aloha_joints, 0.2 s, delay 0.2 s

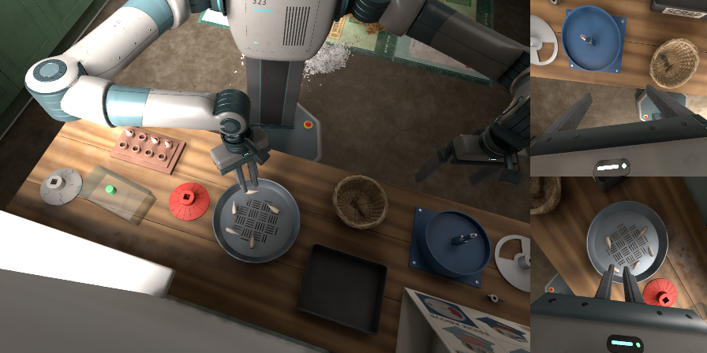R joints 95 31 -91 121 -96 82 -123, 537 -62 95, 18 12 -98, 56 -83 0, 21. L joints 72 65 -49 110 91 -115 43, 521 433 158, 0 0 -100, 0 -100 0, 128. Torso joints 601. Base. Camera 847 -25 851, -40 1 -91, -4 100 2
[1.261, 1.127, -0.861, 1.923, 1.591, -2.015, 0.753, 1.00, 1.665, 0.537, -1.588, 2.109, -1.674, 1.438, -2.147, 0.16, 0.601, 0.000, 0.000, 0.000]

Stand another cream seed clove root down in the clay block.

[1.258, 1.128, -0.862, 1.924, 1.589, -2.012, 0.753, 1.00, 1.559, 0.534, -1.578, 2.119, -1.934, 1.214, -2.329, 0.17, 0.603, 0.000, 0.000, 0.000]
